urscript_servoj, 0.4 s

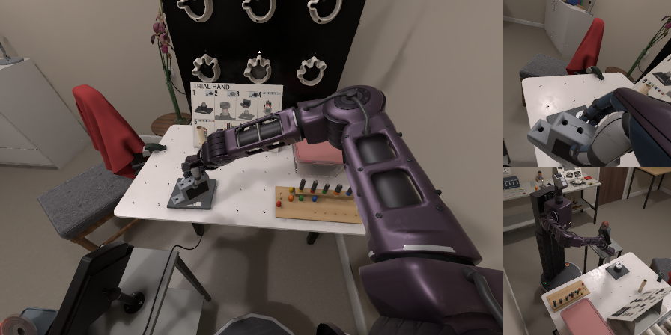R joints 100 22 -117 98 64 -33 80, 528 68 176, -13 31 -94, 93 37 0, 25, tips 12 19 104, 20 56 105, 6 57 105, -9 36 47, -18 35 43. Torso joints 670. Base. Head -14 46. Camera 130 -21 613, 68 -16 -72, -24 -97 0
servoj([1.7488, 0.3829, -2.0336, 1.7098, 1.1176, -0.5745, 1.3993])
rq_move(176)
set_thumb([0.012, 0.019, 0.104])
set_index([0.020, 0.056, 0.105])
set_middle([0.006, 0.057, 0.105])
set_ring([-0.009, 0.036, 0.047])
set_little([-0.018, 0.035, 0.043])
set_torso([0.670])
set_base([0.000, 0.000, 0.0000])
set_head([-0.2387, 0.8002])

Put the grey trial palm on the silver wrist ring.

servoj([1.7199, 0.2720, -1.9642, 1.5949, 1.0001, -0.8031, 1.7296])
rq_move(221)
set_thumb([0.015, 0.036, 0.100])
set_index([0.019, 0.048, 0.103])
set_middle([0.005, 0.050, 0.103])
set_torso([0.672])
set_base([0.000, 0.000, -0.0001])
